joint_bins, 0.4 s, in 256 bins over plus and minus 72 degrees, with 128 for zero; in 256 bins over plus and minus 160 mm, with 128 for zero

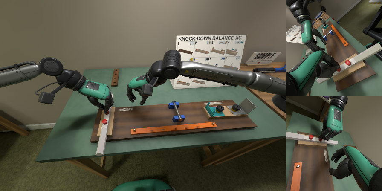R joints 89 46 -82 120 -107 59 -158, 441 -12 102, 0 1 -100, 58 81 1, 25, tips 15 27 124, 24 67 126, 6 67 125, -10 40 66, -21 39 60. L joints 98 63 -94 115 113 -58 -44, 421 127 84, 0 0 -100, -3 100 0, 0, tips 18 -51 121, 28 -49 125, 7 -46 122, -10 -43 56, -22 -42 51. Torso joints 235. Base. Head -5 38. Camera 144 -8 437, 70 -7 -72, -9 -100 1

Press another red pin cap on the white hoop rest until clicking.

128 128 128 128 128 128 128 65 128 128 128 128 128 128 128 128 128 128 128 128 128 128 128 128 128 129 128 128 127 128 0 128 128 128 128 128 128 128 128 128 128 128 128 128 128 128 129 128 128 128 128 128
